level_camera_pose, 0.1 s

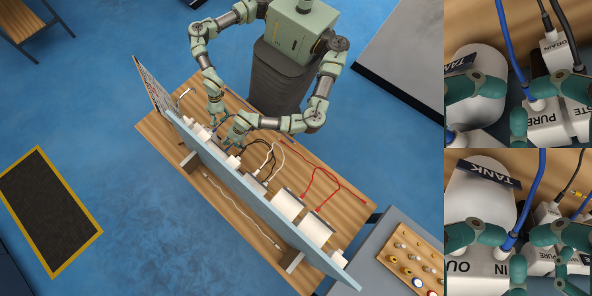R -79 1042 505, 2 94 -33, 65 -26 -71, 25, tips 0 -20 133, 18 10 132, -18 10 132. L -6 1084 404, -23 97 -7, 76 13 -64, 25, tips 0 20 133, 18 -10 132, -19 -10 132. Base. Camera 1301, -5 94 33, 100 5 0
R480760376502594467565474429025t500500500i500500500m500500500 L499771351477597493576513436025t500500500i500500500m500500500 B500500500

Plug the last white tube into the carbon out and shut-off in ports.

R483759385498596471548475416024 L506768357481598492587513453024m502500500
